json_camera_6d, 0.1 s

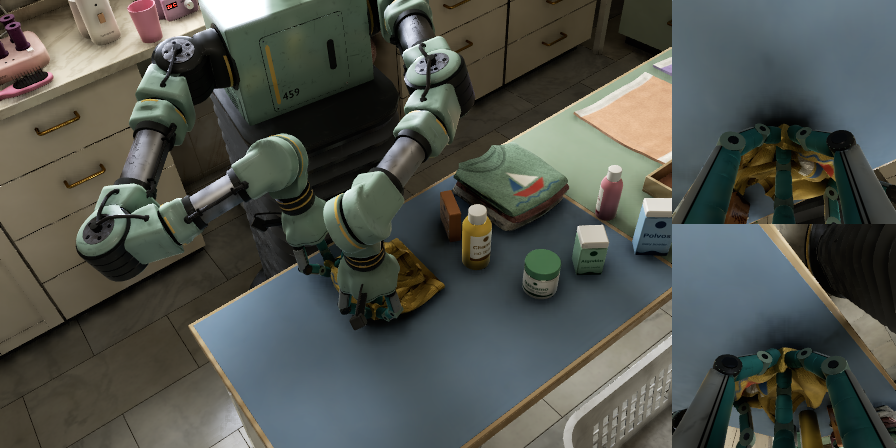R -8 71 1146, 35 70 63, 63 -67 40, 6, tips 0 -13 145, 7 4 143, -10 6 144. L 64 138 1066, 15 61 78, -93 35 -10, 6, tips 0 13 144, 8 -5 143, -10 -6 143. Base. Camera 1704, -12 -71 -70
{"right": {"position": [-0.008, 0.071, 1.146], "rotation": [-0.697, -0.256, 0.670, 0.628, -0.669, 0.397], "gripper": 0.006, "thumb": [0.000, -0.013, 0.145], "index": [0.007, 0.004, 0.143], "middle": [-0.010, 0.006, 0.144]}, "left": {"position": [0.064, 0.138, 1.066], "rotation": [0.334, 0.708, -0.623, -0.931, 0.350, -0.102], "gripper": 0.006, "thumb": [0.000, 0.013, 0.144], "index": [0.008, -0.005, 0.143], "middle": [-0.010, -0.006, 0.143]}, "base": [0.000, 0.000, 0.000]}

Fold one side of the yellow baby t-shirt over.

{"right": {"position": [-0.008, 0.055, 1.134], "rotation": [-0.697, -0.257, 0.669, 0.628, -0.669, 0.397], "gripper": 0.000, "thumb": [0.000, -0.008, 0.143], "index": [0.004, 0.002, 0.141], "middle": [-0.004, 0.003, 0.142]}, "left": {"position": [0.065, 0.122, 1.053], "rotation": [0.333, 0.708, -0.623, -0.931, 0.349, -0.102], "gripper": 0.000, "thumb": [0.000, -0.001, 0.137], "index": [-0.008, 0.004, 0.133], "middle": [0.007, 0.004, 0.132]}, "base": [0.000, 0.000, 0.000]}
